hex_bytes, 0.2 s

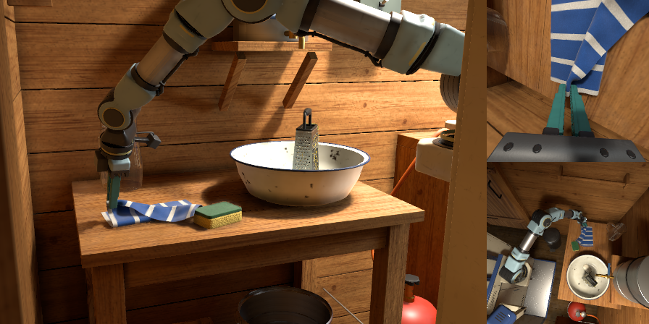R -292 340 1076, -21 90 39, 42 44 -79, 8. Camera 1190, 0 23 97, 100 -1 0

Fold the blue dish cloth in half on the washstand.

7F97A39028787FE7F6E62
